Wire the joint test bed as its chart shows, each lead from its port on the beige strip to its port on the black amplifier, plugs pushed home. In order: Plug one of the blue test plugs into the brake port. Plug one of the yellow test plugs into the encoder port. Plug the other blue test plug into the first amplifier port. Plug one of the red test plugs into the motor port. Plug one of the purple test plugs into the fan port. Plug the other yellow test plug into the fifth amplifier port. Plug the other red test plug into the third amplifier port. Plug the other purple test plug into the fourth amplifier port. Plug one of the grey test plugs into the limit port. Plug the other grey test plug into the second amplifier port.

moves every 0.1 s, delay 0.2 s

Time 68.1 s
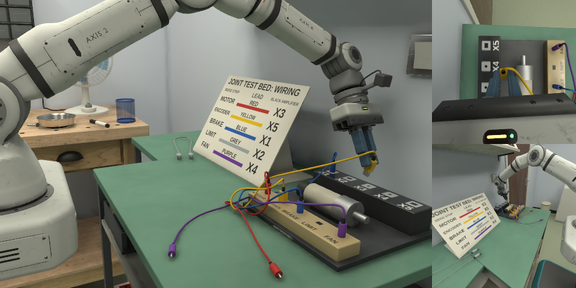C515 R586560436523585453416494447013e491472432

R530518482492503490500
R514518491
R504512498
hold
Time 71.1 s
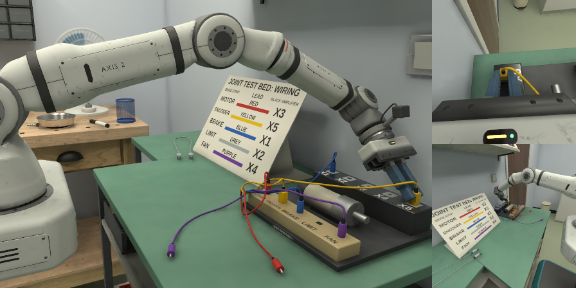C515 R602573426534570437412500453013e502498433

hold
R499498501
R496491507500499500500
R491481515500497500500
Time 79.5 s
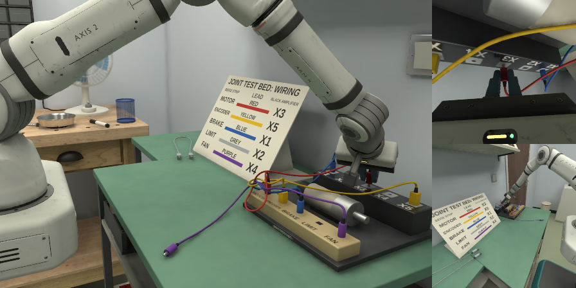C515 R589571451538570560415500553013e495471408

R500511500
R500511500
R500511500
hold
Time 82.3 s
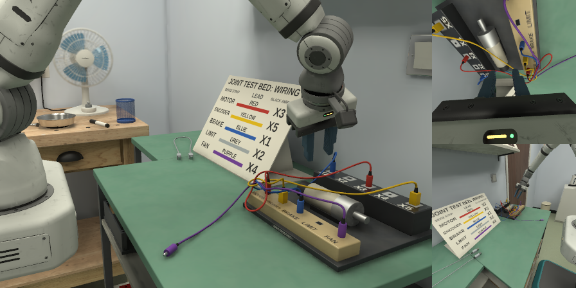C515 R550551425512589545407526473031e469442400

R460512493487462504500
R461512494488462505500
R463512494489462506500
R464512494489463508500
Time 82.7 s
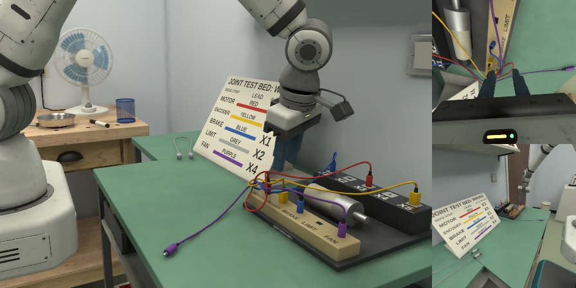C515 R533555422491596527434515426031e466441403

R466512494489464509500
R466512494490464511500
R467513495491464512500
R469513495491465513500
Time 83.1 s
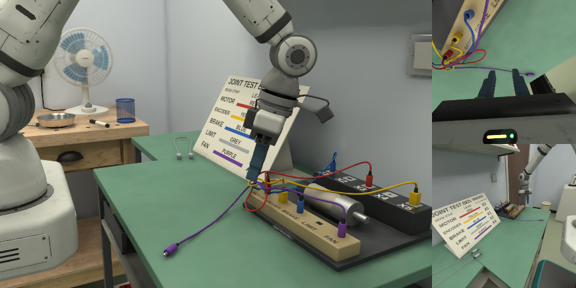C515 R519560420473596502480497402031e466441409

R471513495491465514500
R472513495491466515500
R473514495491467516500
R474515496491468517500
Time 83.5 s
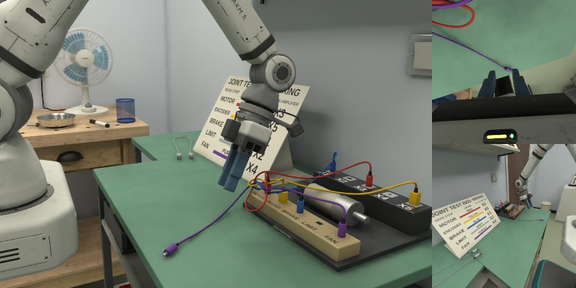C515 R506566418462589474532486406031e468443417

R475517496491469518500
R476522496491473519500
R478526496491478518500
R485525497493486513500
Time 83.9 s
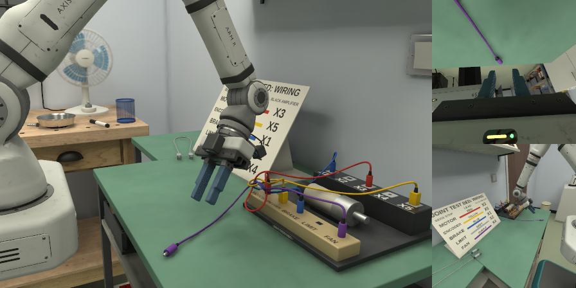C515 R495572416461574445573489433031e472449428

R492520499496493508500
R497511500
hold
hold
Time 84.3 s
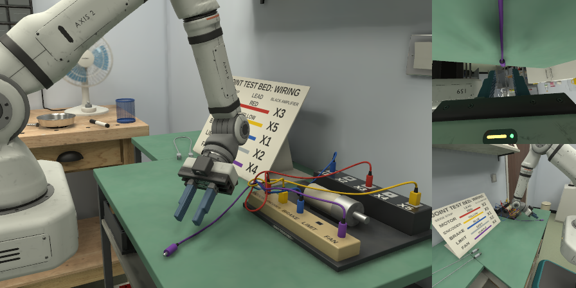C515 R488582415462561430588499452031e479460438

hold
R497500495
R494501489
R490503481500499500500
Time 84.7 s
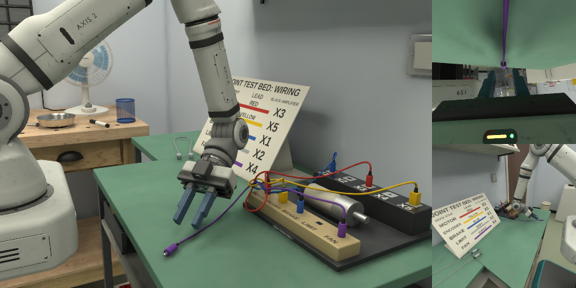C515 R488583415462560430588500452031e479461439

R487505476500498500500
R488510478
R491514483
R495514491
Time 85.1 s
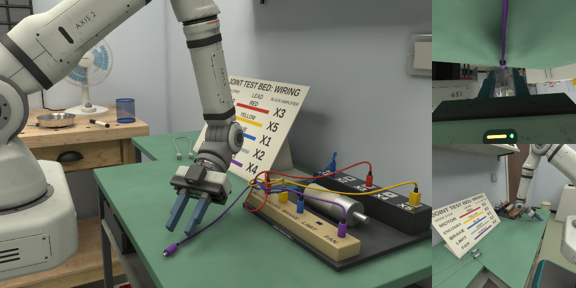C515 R484584408463560429588500453031e480460436

R498510497
R500505500
R500502500
hold
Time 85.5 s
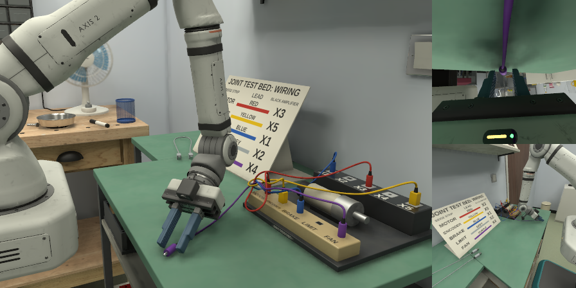C515 R482589404463560429589500454031e483463435

R500500500500499500469
hold
hold
hold
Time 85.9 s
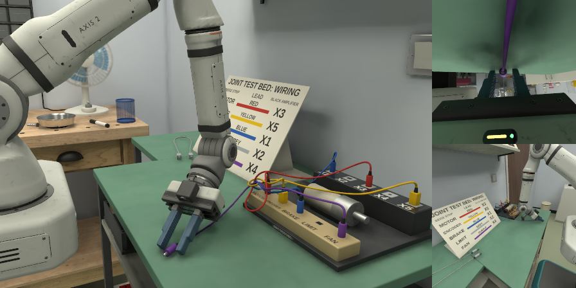C515 R482590404464560429589500454031e483464435

hold
hold
hold
hold
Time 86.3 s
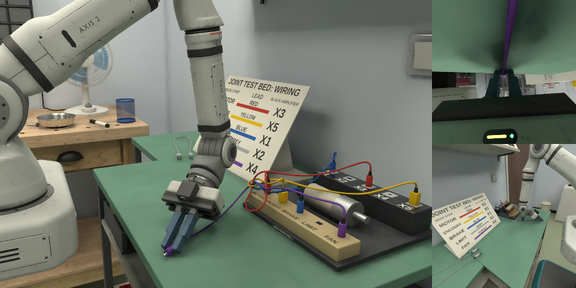C515 R482590404464560429589500454013e483464435

R501489501502501497500
R505477502504502494500
R515464504510507489500
R526459508516512485500
R535461510521515483500
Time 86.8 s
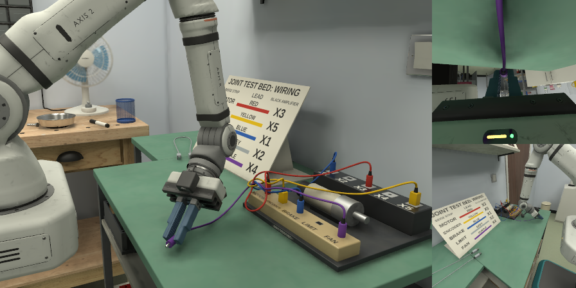C515 R483584404466565432588496452013e480459433

R539467512522515483500
R545472514522514483500
R550475515523513482500
R555477517523511482500
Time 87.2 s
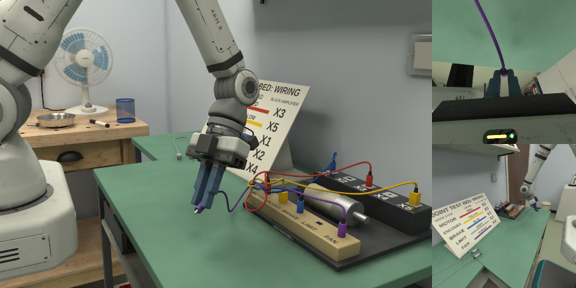C515 R498569409473588461575493434013e465441418

R559479518522509482500
R562482519520508482500
R563485520519507482500
R563488520517506482500
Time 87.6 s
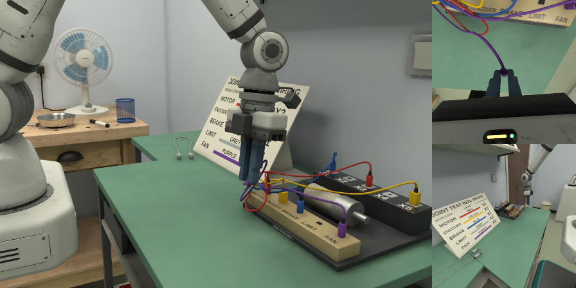C515 R521559416494600493563499422013e459436410

R563491520515505482500
R564494520513504482500
R565497520512504483500
R565501520511504484500
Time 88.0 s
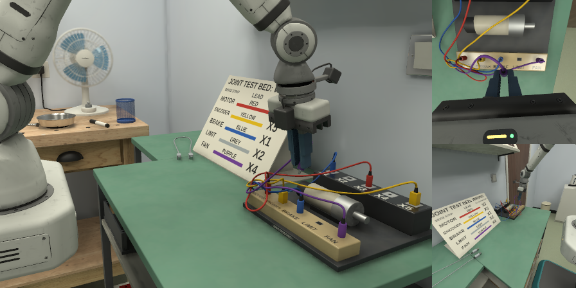C515 R547554423519597515556502417013e463438407

R564505520509504484500
R563510521507505484500
R561515520506505486500
R554524518505504490500
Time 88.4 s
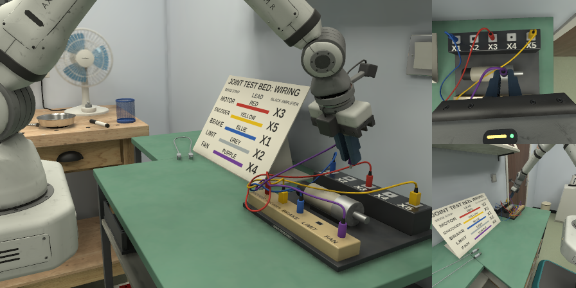C515 R574554431541587526552502414013e474446407

R543531514503502493500
R526529510501501497500
R511522506
R502512502
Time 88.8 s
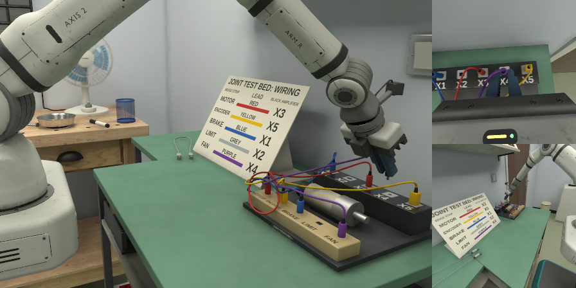C515 R594564437553580529548500412013e487460410

hold
hold
hold
hold
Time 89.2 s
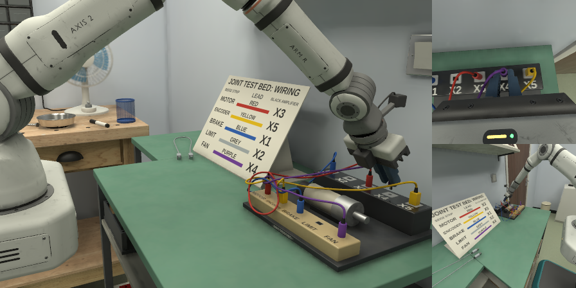C515 R595568438553580529547500412013e491465411

R500502501
R500505502
R500506502500501501500
R500506501
R500505500
